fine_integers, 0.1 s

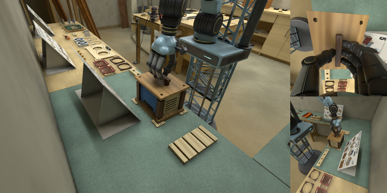R 550 201 200, 7 0 -100, 100 5 7, 12, tips 0 -19 176, 30 17 178, 0 16 178, -30 17 178. Base. Camera 949 692 554, -42 -67 -62, -85 52 2
55021,20112,19961,21319,22334,783,1212,0,-1897,17550,3034,1664,17769,0,1646,17809,-3034,1662,17754,0,0,0

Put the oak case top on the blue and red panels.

55029,20130,19646,21322,22327,787,60,0,67,16640,3034,670,17364,0,455,17340,-3034,684,17365,12,-1,0
